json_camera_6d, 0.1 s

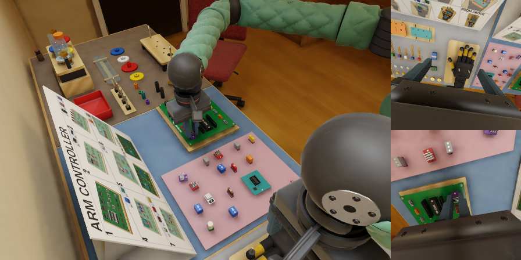R -11 4 827, 6 70 71, -87 39 -31, 14. L 143 177 371, 6 71 71, -46 -61 65, 110. Camera 628, -6 -70 -71
{"right": {"position": [-0.011, 0.004, 0.827], "rotation": [0.497, 0.596, -0.630, -0.866, 0.391, -0.313], "gripper": 0.014}, "left": {"position": [0.143, 0.177, 0.371], "rotation": [-0.887, 0.363, -0.286, -0.458, -0.609, 0.647], "gripper": 0.110}}

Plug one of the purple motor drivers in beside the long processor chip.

{"right": {"position": [-0.011, 0.006, 0.828], "rotation": [0.497, 0.595, -0.632, -0.866, 0.390, -0.313], "gripper": 0.029}, "left": {"position": [0.143, 0.177, 0.371], "rotation": [-0.887, 0.363, -0.287, -0.458, -0.610, 0.647], "gripper": 0.110}}
